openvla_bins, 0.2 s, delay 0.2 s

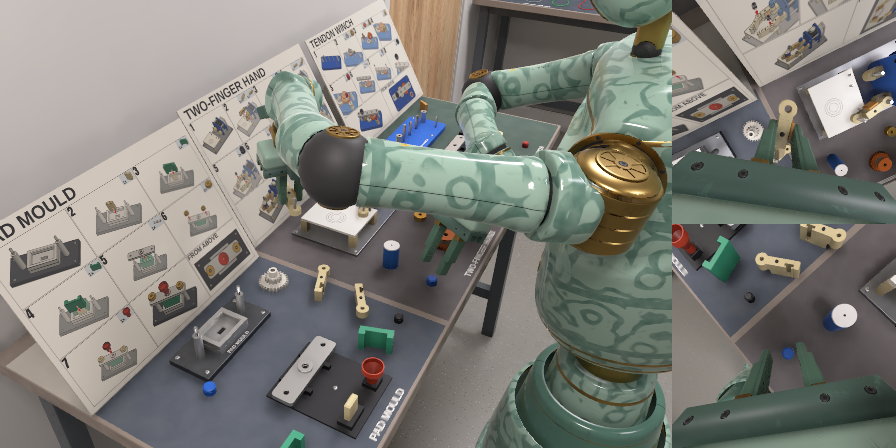R 179 68 1079, -37 86 34, -52 -50 69, 34. L -83 -53 1089, -8 68 73, 92 -22 31, 19. Base. Camera 1539, 0 -81 -58

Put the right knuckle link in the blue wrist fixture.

128 128 128 128 128 128 80 137 121 142 128 153 146 0 128 128 128
